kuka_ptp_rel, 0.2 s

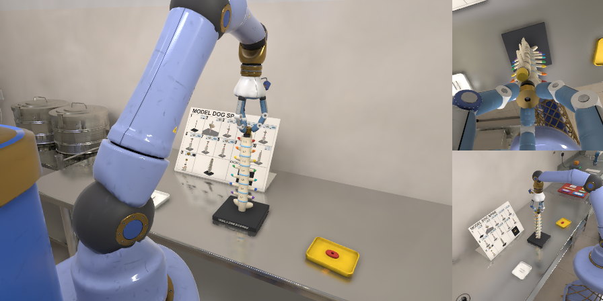R joints 38 26 25 76 -11 80 140, 525 -181 307, 0 0 -100, -89 -45 0, 22, tips 0 -19 146, 17 9 146, -16 9 146. Torso joints 530. Base. Camera -270 -190 525, 93 8 -35, 10 -99 4

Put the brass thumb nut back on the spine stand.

PTP_REL {A1 -0.29, A2 0.23, A3 -0.19, A4 -0.43, A5 -0.14, A6 0.52, A7 0.68}
GRIP(7.3)
